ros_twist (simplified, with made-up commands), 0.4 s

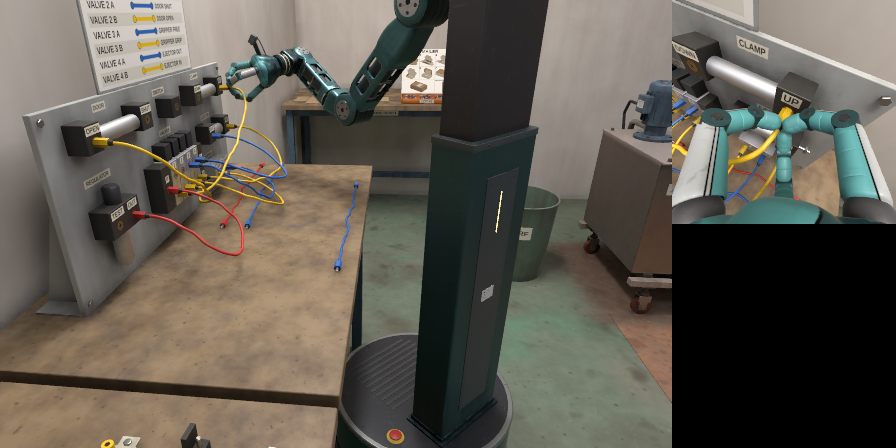R 573 257 1104, 39 86 -34, 82 -49 -30, 7, tips 0 -13 136, 7 4 134, -12 7 137. Base. Camera -690 865 1290, 71 -56 -42, -62 -78 -2

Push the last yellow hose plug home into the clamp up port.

twist: {linear: {x: -0.012, y: -0.011, z: -0.003}, angular: {x: 0.00, y: 0.00, z: 0.00}}
gripper: {position: 0.011}
thumb: {thumb_x: 0.000, thumb_y: -0.015, thumb_z: 0.004}
index: {index_x: 0.004, index_y: 0.003, index_z: -0.001}
middle: {middle_x: -0.017, middle_y: 0.009, middle_z: 0.007}
cmd_vel: {linear: {x: 0.000, y: 0.000}, angular: {z: 0.000}}
